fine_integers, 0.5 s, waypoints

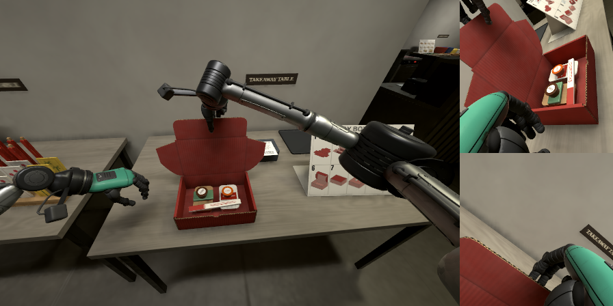R 598 12 1103, 21 0 -98, 98 1 21, 34, tips 15 23 124, 23 72 125, 6 71 125, -10 40 66, -21 39 60. L 438 245 943, 10 -14 -99, -56 81 -17, 21, tips 15 -29 124, 21 -65 125, 4 -65 125, -13 -65 121, -27 -67 109. Base. Head -5 35. Camera 119 -7 1366, 77 -7 -63, -9 -100 1
59804,1248,110257,20916,21232,2274,3360,1487,2292,12423,2337,7192,12519,602,7111,12531,-989,3995,6625,-2119,3940,5968,43800,24536,94296,-9075,29399,-2515,2072,1478,-2908,12427,2113,-6451,12530,366,-6509,12539,-1274,-6515,12146,-2740,-6713,10931,0,0,0,-858,6120

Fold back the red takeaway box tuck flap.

59802,1245,110269,20887,21185,2347,1745,1510,3015,12425,2336,6368,12520,600,6103,12536,-997,3925,6608,-2105,3940,5976,43833,24435,94259,-9076,29398,-2518,2073,1490,-2885,12431,2110,-6486,12529,368,-6516,12536,-1271,-6548,12144,-2732,-6745,10929,24,6,-7,-856,6120
